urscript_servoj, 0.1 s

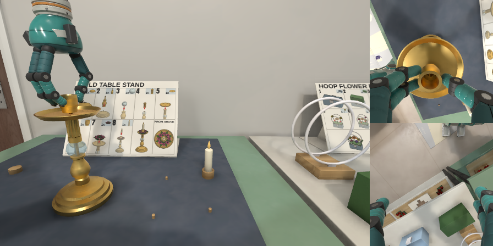R joints 108 82 -85 103 112 -93 -47, 423 -302 313, 0 0 -100, 0 100 0, 126, tips 0 -75 146, 12 74 147, -12 74 147. L joints 77 102 -65 106 106 -89 -145, 374 447 252, 0 0 -100, 98 19 0, 29, tips 0 23 145, 12 -23 146, -12 -23 146. Torso joints 489. Base. Camera 188 49 296, 82 50 -26, 52 -85 0
servoj([1.8821, 1.4346, -1.4808, 1.8044, 1.9471, -1.6154, -0.8121]) # right
rq_move(0) # right
set_thumb([0.000, -0.075, 0.146]) # right
set_index([0.012, 0.074, 0.147]) # right
set_middle([-0.012, 0.074, 0.147]) # right
servoj([1.3429, 1.7720, -1.1386, 1.8531, 1.8454, -1.5552, -2.5289]) # left
rq_move(197) # left
set_thumb([0.000, 0.023, 0.145]) # left
set_index([0.012, -0.023, 0.146]) # left
set_middle([-0.012, -0.023, 0.146]) # left
set_torso([0.489])
set_base([0.000, 0.000, 0.0000])

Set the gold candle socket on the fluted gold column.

servoj([1.8831, 1.4359, -1.4803, 1.8062, 1.9473, -1.6157, -0.8112]) # right
servoj([1.3343, 1.7777, -1.1294, 1.8576, 1.8446, -1.5536, -2.0150]) # left
rq_move(176) # left
set_thumb([0.000, 0.029, 0.145]) # left
set_index([0.012, -0.030, 0.146]) # left
set_middle([-0.012, -0.030, 0.146]) # left
